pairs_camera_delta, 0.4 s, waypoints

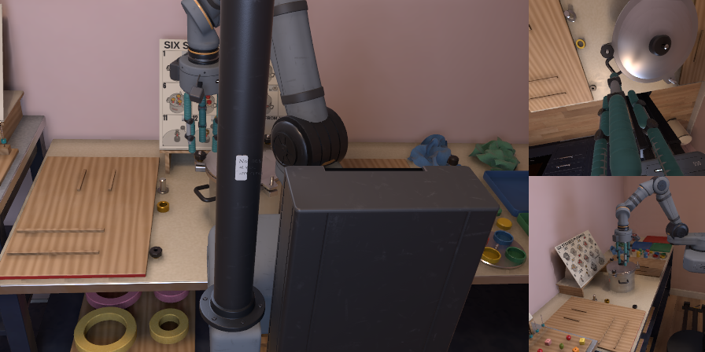R -137 -75 1246, -6 83 55, 77 -31 55, 44. Base. Camera 864, 7 -84 -54

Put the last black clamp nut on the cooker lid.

position x=-54 y=+43 z=-42 rotation rx=+0.4 ry=-11.0 rz=-6.9 grip=-6 | base forward=+0 left=+0 turn_left=+0.0
